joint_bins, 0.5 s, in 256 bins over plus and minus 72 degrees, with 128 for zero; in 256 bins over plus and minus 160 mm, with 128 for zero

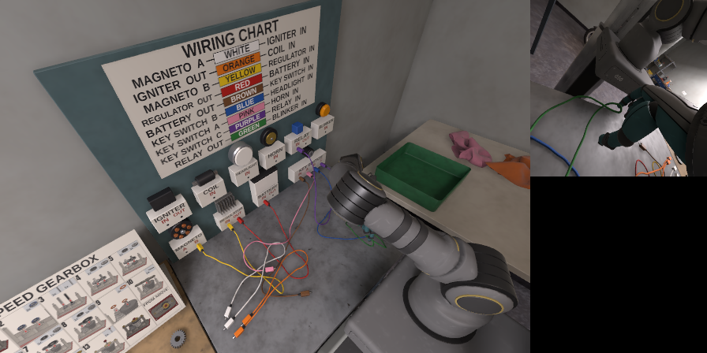R joints -29 61 -63 106 -139 -101 -28, 306 -79 117, -17 10 -98, -85 49 20, 37, tips 13 5 104, 12 74 105, 5 36 62. Torso joints 595. Base. Camera 125 401 800, 60 -40 -69, -62 -78 -8

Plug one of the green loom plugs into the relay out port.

134 134 134 121 128 122 129 120 128 128 128 128 128 128 128 128 128 128 128 128 128
